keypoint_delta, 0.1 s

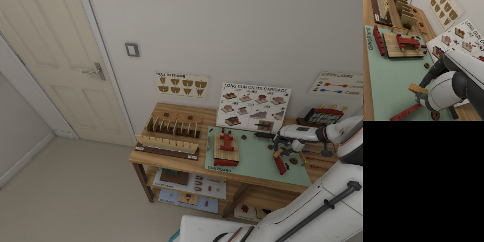R 498 626 429, 1 100 0, -57 1 82, 2, tips 21 50 177, 22 84 178, 9 64 89, -14 60 80, -31 59 73. Base. Camera 1538, 0 69 72, 100 0 0

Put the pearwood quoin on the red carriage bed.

R451500536499500505499499494t502517494i503483494m500499501r500500500l501500501 B500500500
